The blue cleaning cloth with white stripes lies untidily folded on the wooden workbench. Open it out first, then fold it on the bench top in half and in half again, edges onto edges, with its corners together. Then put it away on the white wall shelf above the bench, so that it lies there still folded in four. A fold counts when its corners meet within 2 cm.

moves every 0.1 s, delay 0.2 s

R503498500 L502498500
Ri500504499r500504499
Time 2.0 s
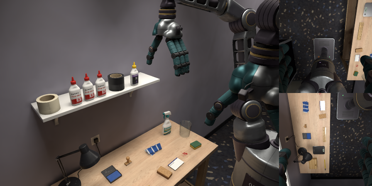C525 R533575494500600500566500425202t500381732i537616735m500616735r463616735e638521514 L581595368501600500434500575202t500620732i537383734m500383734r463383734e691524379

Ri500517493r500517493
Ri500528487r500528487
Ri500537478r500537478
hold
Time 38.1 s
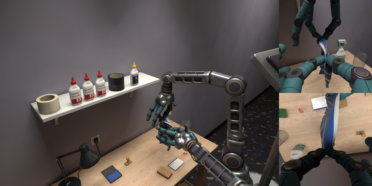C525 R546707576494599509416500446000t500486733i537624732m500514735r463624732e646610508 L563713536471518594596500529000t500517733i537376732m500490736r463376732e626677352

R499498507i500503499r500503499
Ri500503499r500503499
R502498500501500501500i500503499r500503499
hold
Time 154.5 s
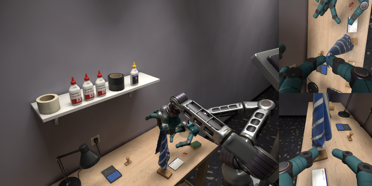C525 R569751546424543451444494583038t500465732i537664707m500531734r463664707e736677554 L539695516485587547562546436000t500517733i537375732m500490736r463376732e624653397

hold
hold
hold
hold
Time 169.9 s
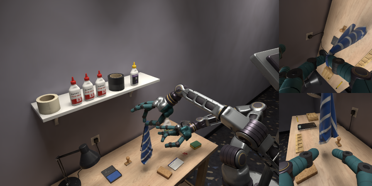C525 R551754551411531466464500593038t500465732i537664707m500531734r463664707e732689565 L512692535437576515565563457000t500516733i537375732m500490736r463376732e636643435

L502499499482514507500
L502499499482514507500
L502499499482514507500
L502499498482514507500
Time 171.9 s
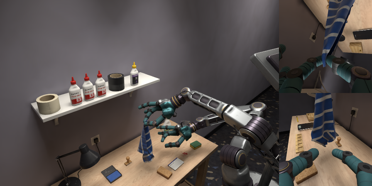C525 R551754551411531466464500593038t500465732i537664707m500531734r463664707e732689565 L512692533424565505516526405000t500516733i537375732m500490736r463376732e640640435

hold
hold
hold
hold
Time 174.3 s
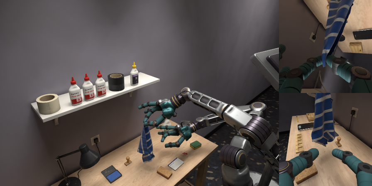C525 R551754551411531466464500593038t500465732i537664707m500531734r463664707e732689565 L512692533424565505516526405000t500516733i537375732m500490736r463376732e640640435

hold
hold
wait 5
L501498497500509500500
L500498496500518500500
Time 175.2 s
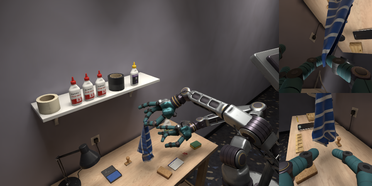C525 R551754551411531466464500593038t500465732i537664707m500531734r463664707e732689565 L512692533424565505516526405000t500516733i537375732m500490736r463376732e640640435

L499498492500522500500
L500498493501522499500
L499498495501522499500
L499498496501522499500
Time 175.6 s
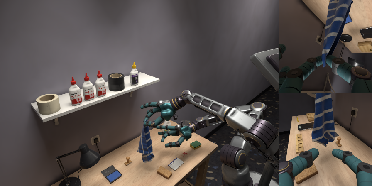C525 R551754551411531465464500593038t500465732i537664707m500531734r463664707e732689565 L512692533426564519497525403000t500516733i537375732m500490736r463376732e639638423

L498499496501522499500e476524460
L498498495502522499500e472530463
L497498495502522499500e471535468
L498498496501522500500e470538474
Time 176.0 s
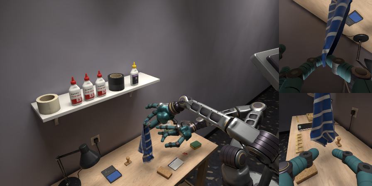C525 R551754552411531465464500593038t500465732i537664707m500531734r463664707e732689565 L512692532436565540468524409000t500516733i537375732m500490736r463376732e633642406

L498499496501522500500e470541481
L497499497502522500500
L497499497502522499500
L497498497502522499500
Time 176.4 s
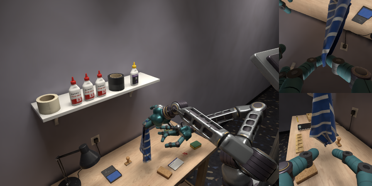C525 R551754551411531466464500593038t500465732i537664707m500531734r463664707e732689565 L511692531452566558441524423000t500516733i537375732m500490736r463376732e622656395

L498498498501521499500
L498499499501519500500
L500500501501512500500
L501500501501504500500
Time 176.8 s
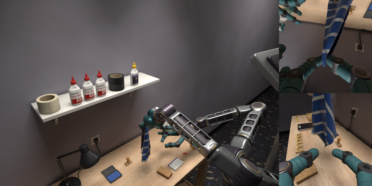C525 R551754551411531466464500593038t500465732i537664707m500531734r463664707e732688565 L510692530473566571420526446000t500516733i537375732m500490736r463376732e612672398

hold
L503497499
hold
hold
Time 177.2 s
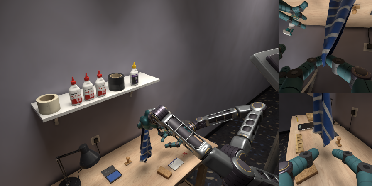C525 R551754551411531466464500593038t500465732i537664707m500531734r463664707e732688565 L510692531482565574414526456000t500516733i537375732m500490736r463376732e609676403

L501498500
hold
hold
hold
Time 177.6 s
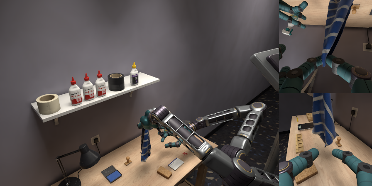C525 R551754551411531466464500593038t500465732i537664707m500531734r463664707e732689565 L510692530481565574415526455000t500516733i537375732m500490736r463376732e610676403

hold
hold
hold
hold
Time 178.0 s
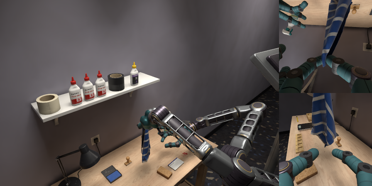C525 R551754551411531466464500593038t500465732i537664707m500531734r463664707e732689565 L510692530481565574415526455000t500516733i537375732m500490736r463376732e610676403

hold
hold
hold
hold
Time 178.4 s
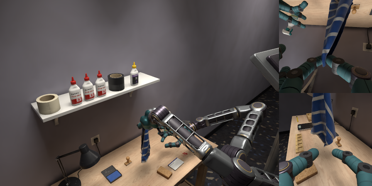C525 R551754551411531466464500593038t500465732i537664707m500531734r463664707e732689565 L510692530481565574415526455000t500516733i537375732m500490736r463376732e610676403

hold
hold
hold
hold
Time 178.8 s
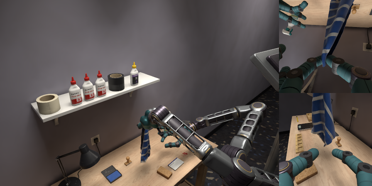C525 R551754551411531466464500593038t500465732i537664707m500531734r463664707e732689565 L510692530481565574415526455000t500516733i537375732m500490736r463376732e610676403

hold
hold
hold
hold
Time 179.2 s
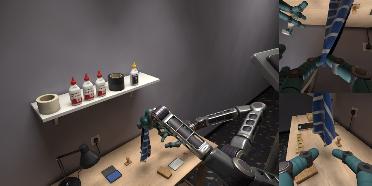C525 R551754551411531466464500593038t500465732i537664707m500531734r463664707e732689565 L510692530481565574415526455000t500516733i537375732m500490736r463376732e610676403

hold
hold
hold
hold
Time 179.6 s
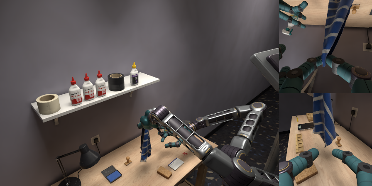C525 R551754551411531466464500593038t500465732i537664707m500531734r463664707e732689565 L510692530481565574415526455000t500516733i537375732m500490736r463376732e610676403

hold
hold
hold
hold
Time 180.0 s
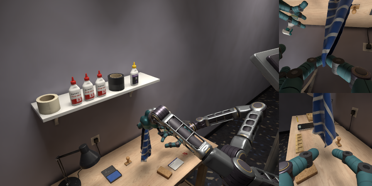C525 R551754551411531466464500593038t500465732i537664707m500531734r463664707e732689565 L510692530481565574415526455000t500516733i537375732m500490736r463376732e610676403

hold
hold
hold
hold
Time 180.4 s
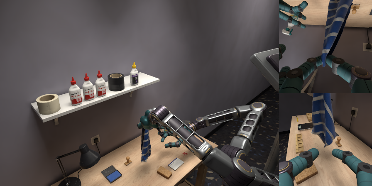C525 R551754551411531466464500593038t500465732i537664707m500531734r463664707e732689565 L510692530481565574415526455000t500516733i537375732m500490736r463376732e610676403

hold
hold
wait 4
R489497497500496500500
R476497494501492499500t500503499i500498501m500496499r500499501
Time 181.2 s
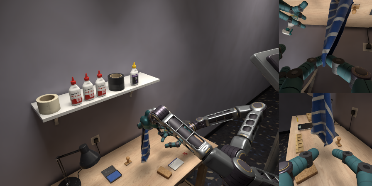C525 R551754551411531466464500593038t500465732i537664707m500531734r463664707e732689565 L510692530481565574415526455000t500516733i537375732m500490736r463376732e610676403

R467498492501490499500t500503500i500500499m500498500r500500499
R468497492501491499500t500502500i500500499r500499500
R470496492500492499500t500504499i500497503m500495499r500498502
R471496492501492499500t500501500i500501500m500500501r500504496
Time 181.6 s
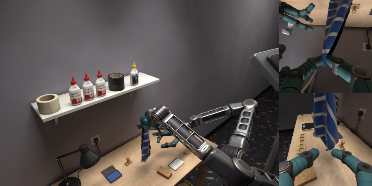C525 R541754549416532456453500588033t500467732i537663707m500529734r463662709e721687574 L510692531481565574415526455000t500516733i537375732m500490736r463376732e610676403

R470497492501492500500t500503499i500498502m500496499r500505496
R472496492501492500500t500499501i500502498m500502501r500505495 L502498500500501500500
R483497495t500500501m500501500r500506495
R495497498501499500500r500503497
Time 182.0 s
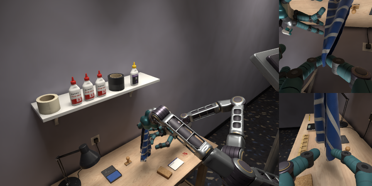C525 R528753545424533445442501581029t500469731i537662708m500527734r463660710e702685585 L510692530481565574415526455000t500516733i537375732m500490736r463376732e610675402

R503497500
L504497499
hold
R501499500
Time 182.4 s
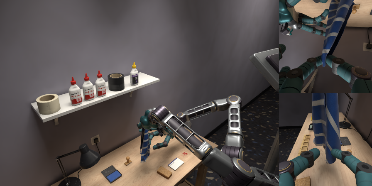C525 R525752544426534443439500579031t500469732i537664706m500529734r463664707e695684588 L510692530481565574414526456000t500516733i537375732m500490736r463376732e610676403

hold
L502498500
hold
hold
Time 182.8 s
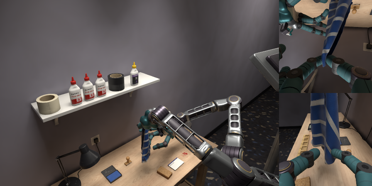C525 R525753544425534443439500580031t500469732i537664706m500529734r463664707e695684588 L510692530481565574414526456000t500516733i537375732m500490736r463376732e610676403

R497499497
R490502492
R484505489
R483506489
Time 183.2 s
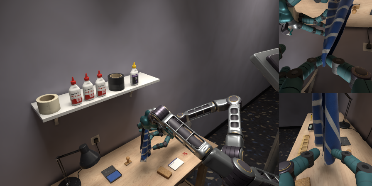C525 R524753543425534443439500580031t500469732i537664706m500529734r463664707e695685588 L510692530481565574414526456000t500516733i537375732m500490736r463376732e610676403

R489503492
R497500496
hold
hold
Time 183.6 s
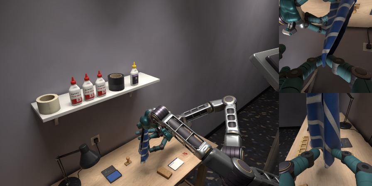C525 R517756539425534443439500579031t500469732i537664706m500529734r463664707e687687592 L510692531481565574414526456000t500516733i537375732m500490736r463376732e610676403

L502498500
hold
hold
hold
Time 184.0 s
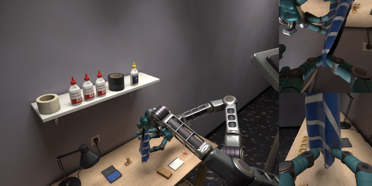C525 R518756539425534443439500580031t500469732i537664706m500529734r463664707e688687591 L510692530481565574414526456000t500516733i537375732m500490736r463376732e610676403

hold
hold
hold
hold
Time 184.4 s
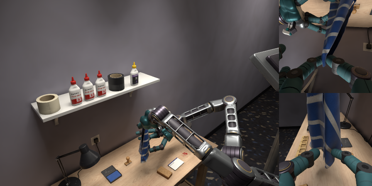C525 R517756539425534443439500580031t500469732i537664706m500529734r463664707e688687591 L510692530481565574414526456000t500516733i537375732m500490736r463376732e610676403

hold
hold
hold
hold
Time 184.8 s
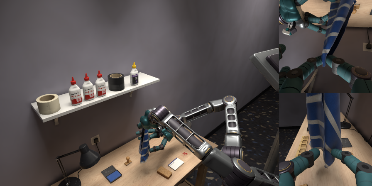C525 R517756539425534443439500580031t500469732i537664706m500529734r463664707e688687591 L510692530481565574414526456000t500516733i537375732m500490736r463376732e610676403

hold
hold
hold
hold
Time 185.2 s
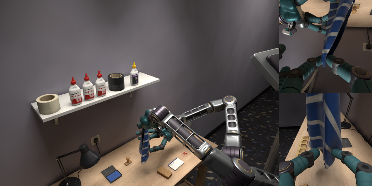C525 R517756539425534443439500580031t500469732i537664706m500529734r463664707e688687591 L510692530481565574414526456000t500516733i537375732m500490736r463376732e610676403

hold
hold
hold
hold
Rt500506499m500496500
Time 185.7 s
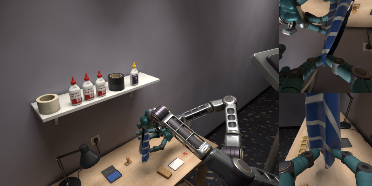C525 R517756539425534443439500580031t500469732i537664706m500529734r463664707e688687591 L510692530481565574414526456000t500516733i537375732m500490736r463376732e610676403

hold
Rm500496500
Rt500505500m500496500
Rt500504500m500496500
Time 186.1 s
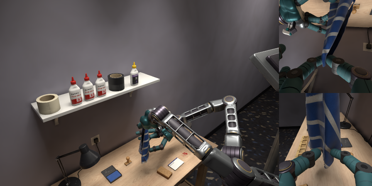C525 R517756539425534443439500580024t500473732i537664706m500526734r463664707e688687591 L510692530481565574414526456000t500516733i537375732m500490736r463376732e610676403

Rt500504500m500496500
Rt500504500m500496500
Rt500504500m500496500
Rt500504500m500496500
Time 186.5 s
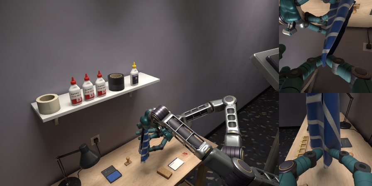C525 R517756539425534443439500580015t500478732i537664706m500521734r463664707e688687591 L510692530481565574414526456000t500516733i537375732m500490736r463376732e610676403

Rt500504500m500496500
Rt500504500m500496500
Rt500504500m500496500
Rt500504500m500496500
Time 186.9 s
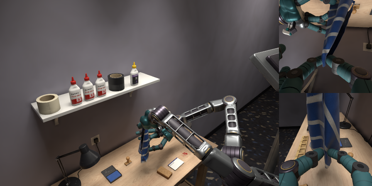C525 R517756539425534443439500580006t500482732i537664706m500517734r463664707e688687591 L510692530481565574414526456000t500516733i537375732m500490736r463376732e610676403

Rt500504500m500495500
Rt500504500m500495500
Rt500505500m500494500
Rt500502499m500497499
Rt500505498i500498502m500492497r500498502
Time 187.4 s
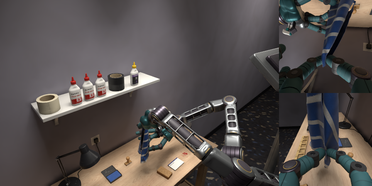C525 R517756539425534443439500580001t500485733i537664706m500514736r463664707e688687591 L510692530481565574414526456000t500516733i537375732m500490736r463376732e610676403

Rt500509496i500492507m500487494r500490508
Rt500510496i500490508m500485494
Ri500490508r500490508
Ri500490508r500490507
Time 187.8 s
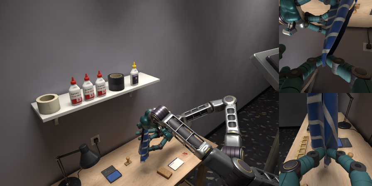C525 R517756539425534443439500580000t500485733i537660710m500513736r463659711e688687591 L510692530481565574414526456000t500516733i537375732m500490736r463376732e610676403

Ri500490507r500490507
Ri500489507r500489507
Ri500489507r500489507
Ri500489507r500489506
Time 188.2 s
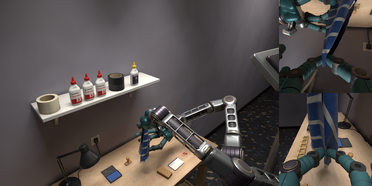C525 R517756539425534443439500580000t500485733i537647720m500513736r463647720e688687591 L510692530481565574414526456000t500516733i537375732m500490736r463376732e610676403

Ri500489506r500489506
Ri500489506r500489506
Ri500491505r500490505
Ri500492504r500492504
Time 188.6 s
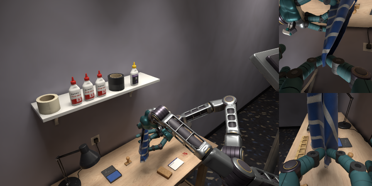C525 R517756539425534443439500580000t500485733i537634728m500513736r463634727e688687591 L510692530481565574414526456000t500516733i537375732m500490736r463376732e610676403

hold
hold
hold
hold
hold
